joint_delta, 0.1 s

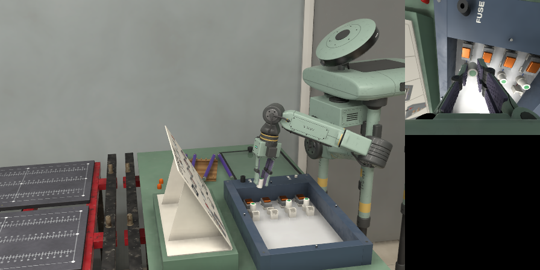R joints -87 102 61 125 69 98 52, 585 124 938, 19 -2 -98, -98 10 -19, 19. Torso joints 555. Base. Camera 1448 1579 1675, -38 -87 -32, -91 41 -2

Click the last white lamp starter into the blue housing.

R435463523509522492638481
